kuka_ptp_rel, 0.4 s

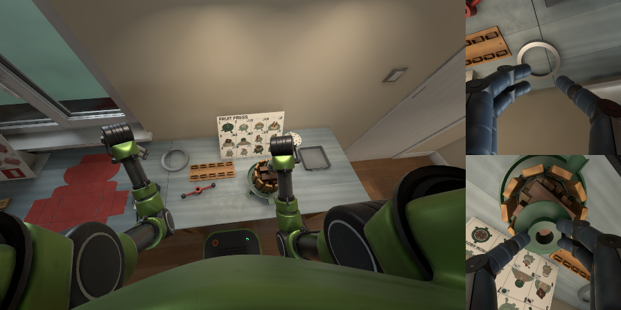R joints -2 -4 130 -27 -97 -144, 436 -255 268, -3 2 -100, -71 71 4, 30, tips 0 -24 144, 12 23 147, -12 23 147. L joints 18 12 118 -25 -96 -135, 527 397 315, 17 -6 -98, 34 94 0, 29, tips 0 24 145, 12 -23 147, -12 -23 146. Torso joints 740. Base. Head -6 59. Camera 101 -6 950, 51 -5 -86, -10 -99 0

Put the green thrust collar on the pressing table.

R: PTP_REL {A1 13.43, A2 -0.09, A3 -3.94, A4 4.75, A5 6.76, A6 -4.62}
R: GRIP(14.9)
L: GRIP(28.8)
